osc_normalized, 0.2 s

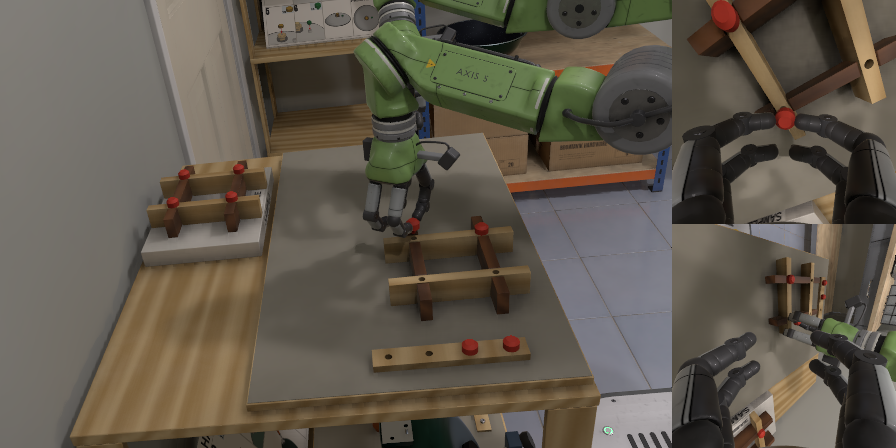R 502 -201 182, 0 71 -71, 0 71 71, 57, tips 18 -37 146, 18 37 146, -18 37 147, -18 -37 147. L 531 -56 69, 0 0 -100, 52 86 0, 16, tips 18 17 131, 18 -16 131, -18 -13 130, -18 13 130. Base. Camera 575 781 606, 5 -85 -53, -99 1 -11

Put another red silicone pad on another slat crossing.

[0.000, 0.000, 0.000, 0.000, 0.000, 0.000, 0.08, 0.000, 0.000, 0.000, 0.000, 0.000, 0.000, 0.000, 0.000, 0.000, 0.000, 0.000, 0.000, -0.004, -0.005, -0.020, 0.000, 0.000, 0.000, 0.98, 0.000, 0.000, 0.000, 0.000, 0.009, -0.003, 0.000, 0.011, -0.003, 0.000, -0.011, -0.003, 0.000, 0.000, 0.000]
